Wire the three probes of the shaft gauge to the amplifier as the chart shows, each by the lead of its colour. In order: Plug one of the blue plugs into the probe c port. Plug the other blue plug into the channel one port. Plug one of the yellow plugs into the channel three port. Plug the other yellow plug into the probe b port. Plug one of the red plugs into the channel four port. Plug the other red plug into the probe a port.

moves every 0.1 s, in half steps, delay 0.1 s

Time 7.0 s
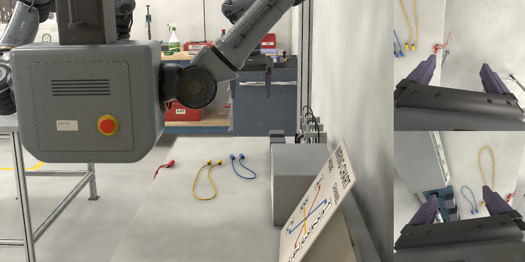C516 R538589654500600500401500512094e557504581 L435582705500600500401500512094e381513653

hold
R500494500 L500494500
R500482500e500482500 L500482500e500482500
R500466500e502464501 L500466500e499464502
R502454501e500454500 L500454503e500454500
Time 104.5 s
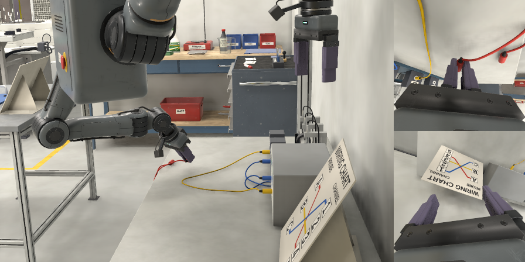C516 R561555536500600500464500593094e506470486 L489656713544579542432500573014e386606645

L509496496500504500500
L520494490499508503500
L531492486498510505500
L538490481498514505500
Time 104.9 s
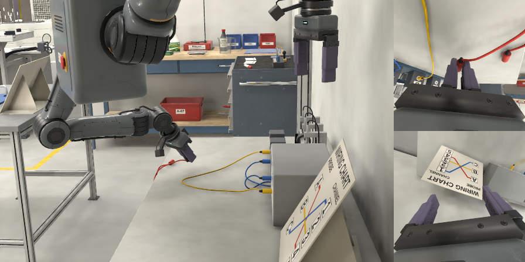C516 R561555536500600500464500593094e506470486 L492655711545580540434499575014e389607647

L543488477496518506500
L546488474496520506500
L547488471496520506500
L544488470496520506500
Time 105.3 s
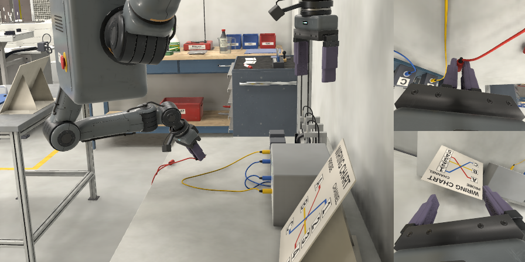C516 R561555536500600500464500593094e507470486 L502652706546583532445498584014e397611648

L541490469496520506500
L541490469496520506500
L537490468496520506500
L533492468494518507500
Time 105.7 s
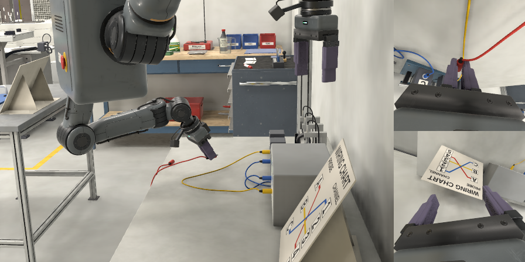C516 R561555536500600500464500593094e507470486 L511650699547586522459499591014e409614645

L526494468496518506500
L522496468498516505500
L516498468498514505500
L515498466499510503500
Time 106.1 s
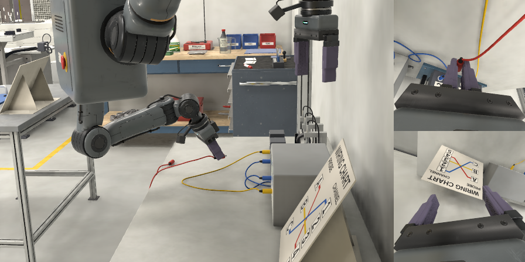C516 R561555536500600500464500593094e507470486 L516649692545588514471500596014e419615639

L514498460499508503500
L509500458501510502500
L510498455500510500500
L510498453499508503500
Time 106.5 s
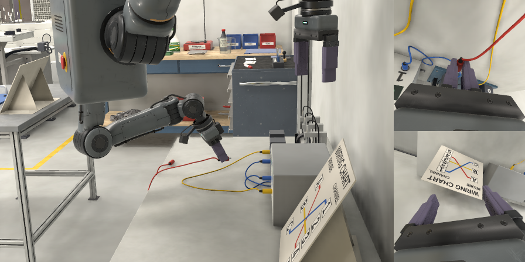C516 R561555536500600500464500593094e507470486 L519648683544589510478499598014e417615641

L511498451499508503500
L510498449500510500500
L506498448500510500500
L506498448499510503500
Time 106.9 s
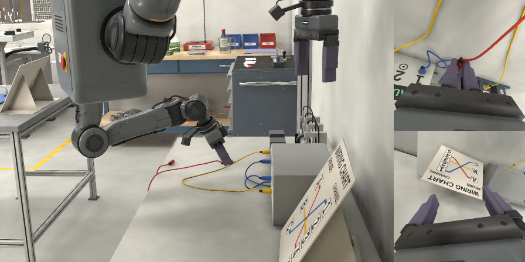C516 R561555536500600500464500593094e507470486 L521648672544589507485499599014e414615644

L508498448499510503500
L509498447498508501500
L506500448500508500500
L505500447501510502500
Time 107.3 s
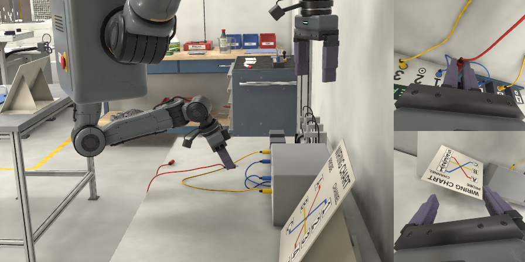C516 R561555536500600500464500593094e507470486 L523648661543590504492500600014e413615648

L506500444499510503500
L505500442499510503500
L506500444499508503500
L508500448500508500500
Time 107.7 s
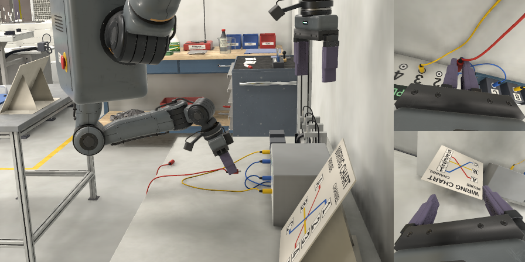C516 R561555536500600500464500593094e506470486 L524648648542591501499499600014e415615652

L508500448500510500500
L508500450499510503500
L510502449499508503500
L512504448
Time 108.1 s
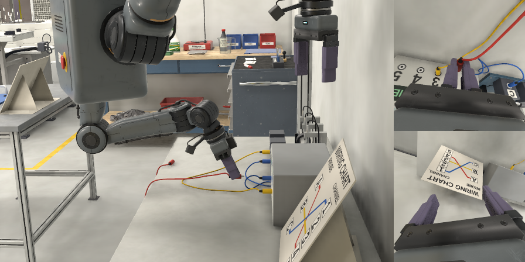C516 R561555536500600500464500593094e507470486 L526648637541591498506500600014e419615655

L509506451500504500500
L509506447
L510508443498504501500
L512510444500504500500
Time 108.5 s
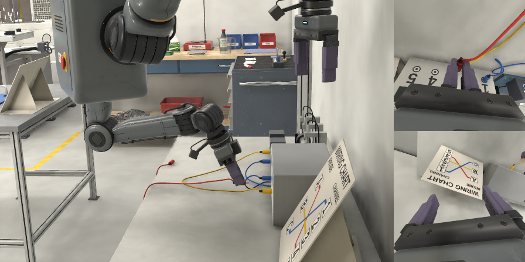C516 R561555536500600500464500593094e507470486 L528649625540591497508500600014e425614660

L513510450
L516512459499504498500
L520514469
L525516475498502501500
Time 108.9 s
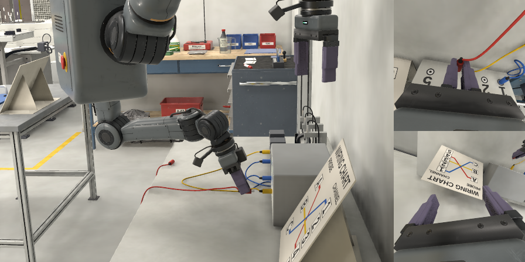C516 R561555536500600500464500593094e507470486 L532652615541591496511500599014e433614662

L532512483
L534510489
L530504495
L521500498
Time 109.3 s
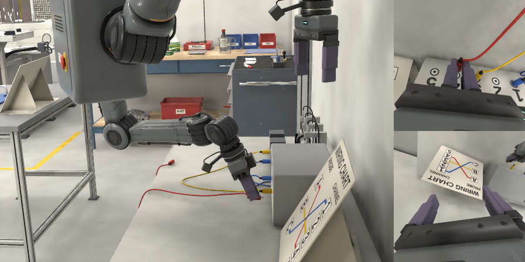C516 R561555536500600500464500593094e507470486 L539654612540591495511500599014e440613659

L510498498
hold
hold
hold
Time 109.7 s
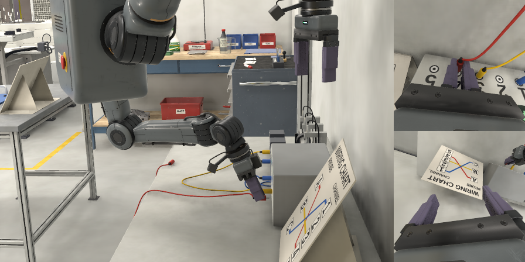C516 R561555536500600500464500593094e506470486 L541654612540591495512500599014e441613659

hold
hold
hold
hold
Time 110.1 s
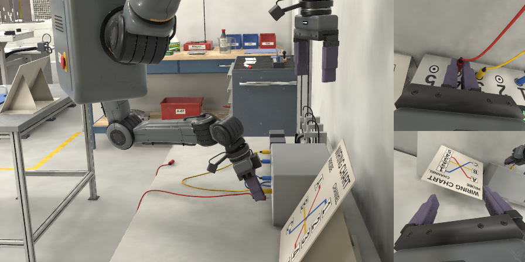C516 R561555536500600500464500593094e506470486 L541654612540591495512500599014e441613659

hold
hold
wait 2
L503500501
L504500500
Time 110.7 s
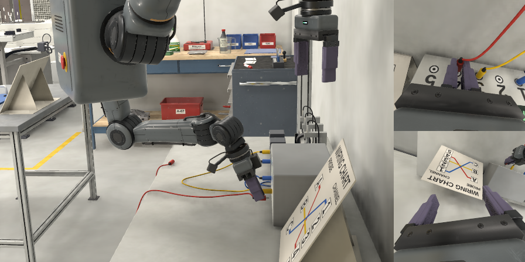C516 R561555536500600500464500593094e506470486 L541654612540591495512500599014e441613659

L506500500
hold
L504500499
L506500498
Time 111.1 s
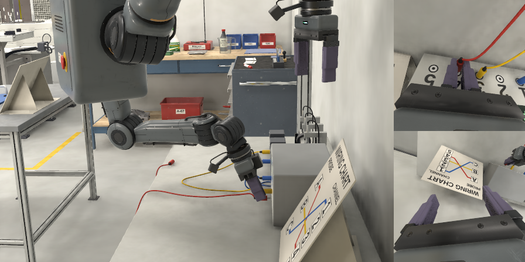C516 R561555536500600500464500593094e506470486 L542654612540591495512500599014e442613658

L506500500
L504500500
L504500500
L504500499
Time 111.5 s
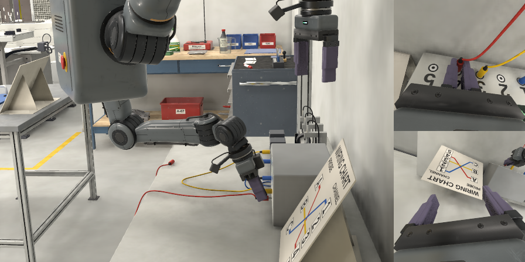C516 R561555536500600500464500593094e506470486 L543655612540591495512500599014e442613658

L504500499
L506500500
L506500500
L506500500
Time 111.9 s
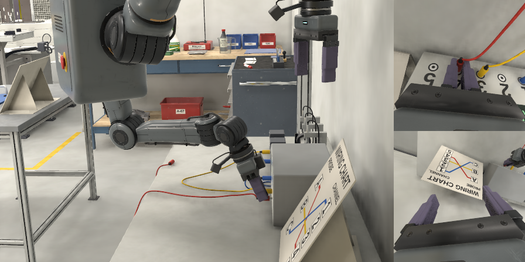C516 R561555536500600500464500593094e506470486 L543654611540591495512500599014e443613657

L508500499
L508500499
L511500500
L511500500
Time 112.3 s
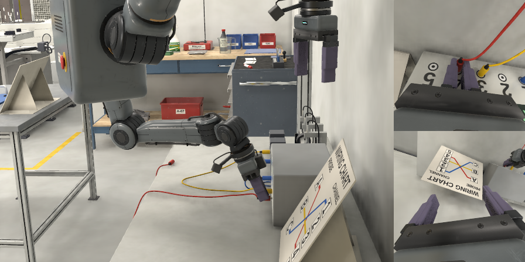C516 R561555536500600500464500593094e506470486 L544654611540592495512500599014e444613657

L511500500
L513500499501500497500
L514500499
L514500499
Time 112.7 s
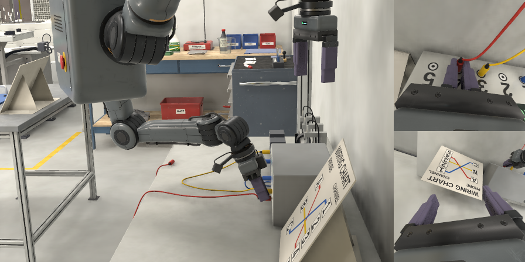C516 R561556537500600500464500593094e506470486 L544654611540592496512499599014e445612657

L516500498
L514500499
L513500499
L514500499
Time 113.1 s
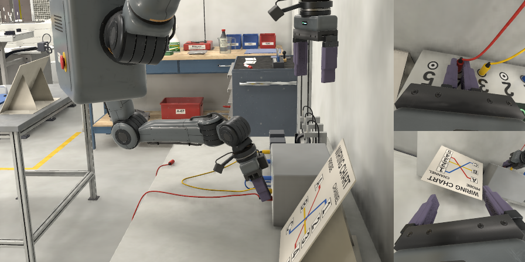C516 R561556536500600500464500593094e506470486 L545654611540592496512499599014e445612657

L516500498
L506498500500500500500
L506498500499500498500
hold
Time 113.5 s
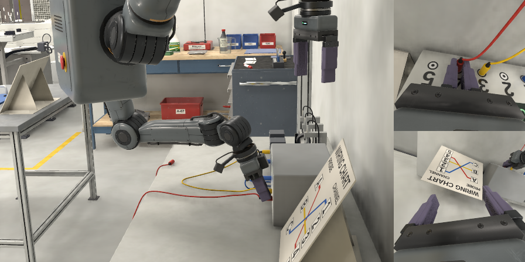C516 R561555536500600500464500593094e507470486 L545654611539592496512500599014e445612656

hold
hold
hold
L500498500
L496500500
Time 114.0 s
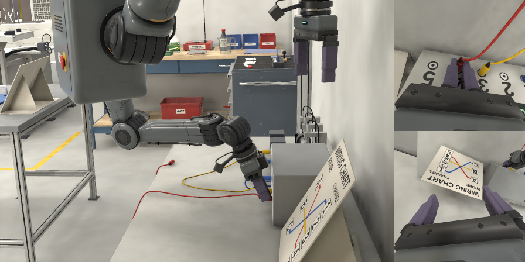C516 R561555536500600500464500593094e506470486 L545654611540592496512500599014e445612657

hold
hold
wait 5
L496498500500500500514
L498498501
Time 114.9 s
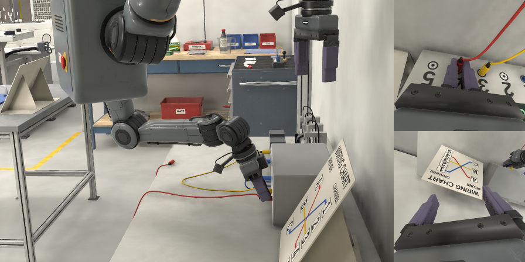C516 R561555536500600500464500593094e506470486 L545655611540591496512500599014e445612657

hold
hold
hold
hold
hold
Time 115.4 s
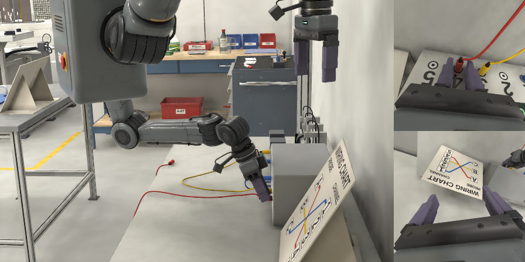C516 R561555536500600500464500593094e506470486 L545654611540591496512500599028e444612657

L496488500
L491474499
L486466501
L481466505500498500500
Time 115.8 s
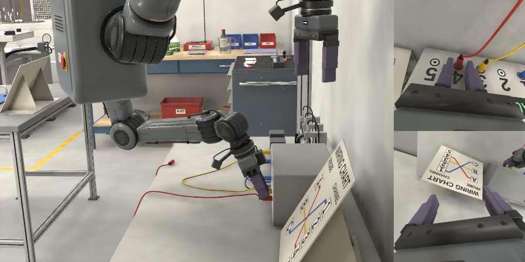C516 R561555536500600500464500593094e506470486 L543649611540591495512500599028e443613656

L475478514500496500500
L471490524501492502500
L468496538501490502500
L466498550499490503500
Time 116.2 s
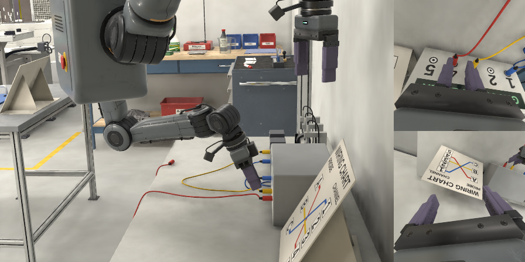C516 R561555536500600500464500593094e506470486 L537646616540592498506500600028e436614658

L463498559499490503500
L461500565501492502500
L462500568501492502500
L463500570501490502500
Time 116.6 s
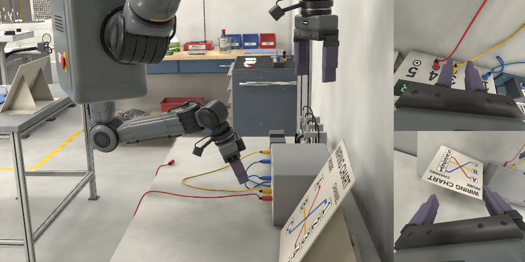C516 R561555536500600500464500593094e506470485 L528646631539592500500500600028e424615657

L463502566501488502500
L465502563501488502500
L466502561501484502500
L467502558501482502500
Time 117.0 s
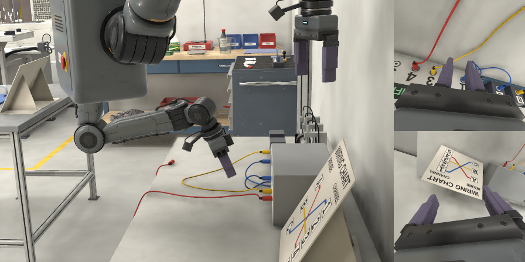C516 R561555536500600500464500593094e506470485 L520646645537593503490500599028e413614655

L468500560502480499500
L468500560502480499500
L468502562500480500500
L471502558500480500500
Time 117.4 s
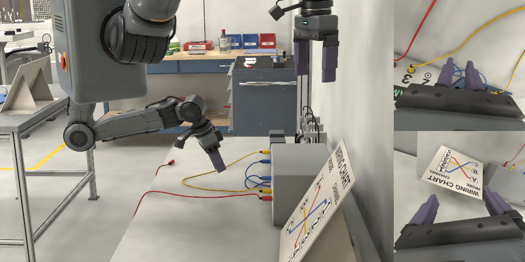C516 R561555537500600500464500593094e506470486 L513646658536593509475500597028e404613655

L471502558500480500500
L470502561501480502500
L468502560501480502500
L468500560500480500500
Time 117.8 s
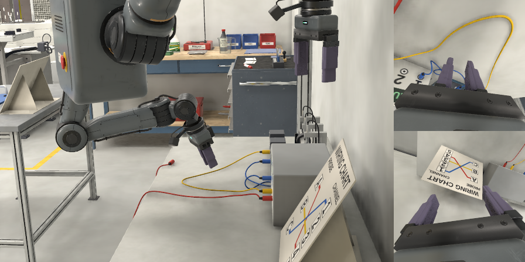C516 R561555536500600500464500593094e506470486 L506647671534593515460500592028e399611651

L467502558500480500500
L466504556502480499500
L469504557502480499500
L468504560500480500500
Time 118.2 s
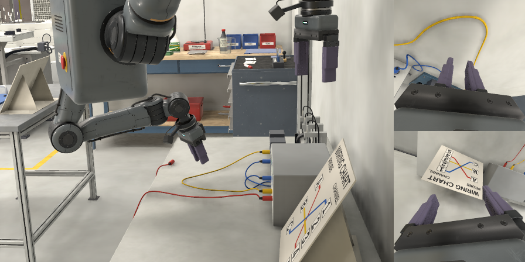C516 R561555537500600500464500593094e506470486 L498647684532593520447500585028e396610645

L469504557500480500500
L466506556501480502500
L463506559501478502500
L464506557502476499500
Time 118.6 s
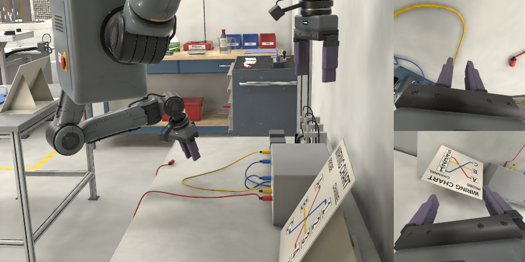C516 R561555537500600500464500593094e506470486 L491649697528593524434500575028e399611638

L463508553502474499500
L461512554500472500500
L464514555500472500500
L465514552500474500500
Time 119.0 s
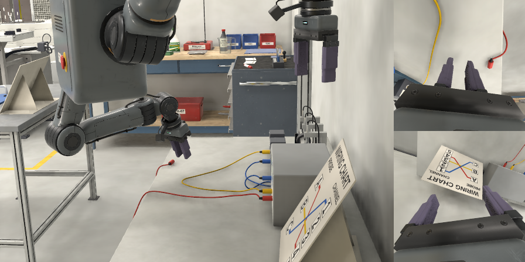C516 R561555536500600500464500593094e506470486 L482651709523593530420500560028e399611638

L460514552501474502500
L459516550501472502500
L463516549502474499500
L470514544502478499500
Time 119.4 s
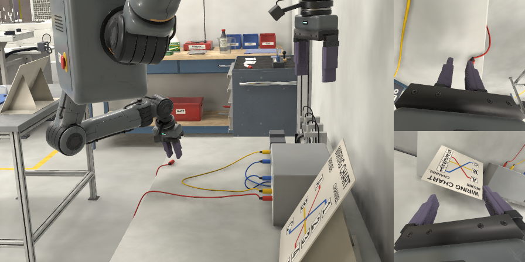C516 R561555537500600500464500593094e506470486 L474655720516593534410500543028e399611640

L476512533500484500500
L482506524500488500500
L491504510
L497500503
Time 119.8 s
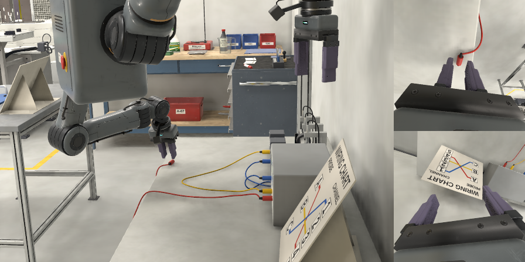C516 R561555536500600500464500593094e506470486 L470657725513593535406500534028e400611641

hold
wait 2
L501502502
L502504506
L504504509
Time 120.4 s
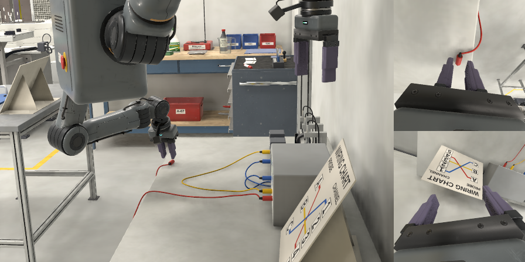C516 R561555536500600500464500593094e506470486 L470657725513593535406500534028e400611641

L504506509
L504506509
L503508507
L503508507
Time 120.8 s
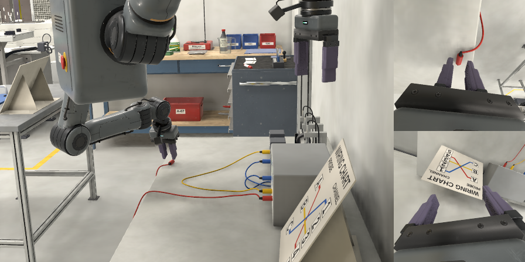C516 R561555536500600500464500593094e506470486 L471658728513593535406500534028e402612642

L503508507501498502500e496500519
L502508506e495498519
L501510504e497500510
L503512501e500500504
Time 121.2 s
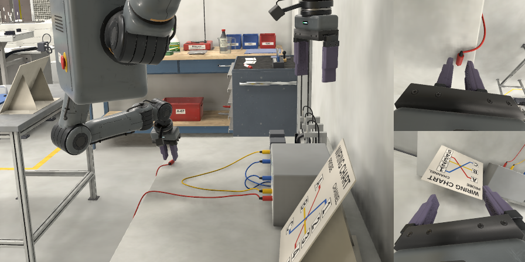C516 R561555537500600500464500593094e506470486 L471660729512593536406499533028e401612645

L502512499e499500503
L500510500e499498503
L498512501e497500503
L500510500e499500503
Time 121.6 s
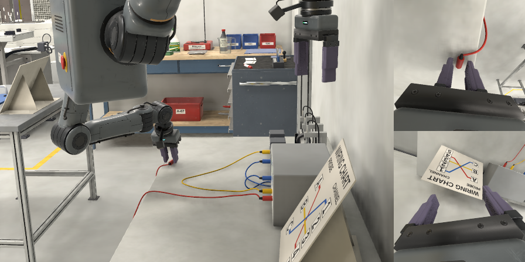C516 R561555536500600500464500593094e506470486 L472662729512593536406499533028e400612646

L500508500e499500503
L500506500e499498503
L500504500
hold
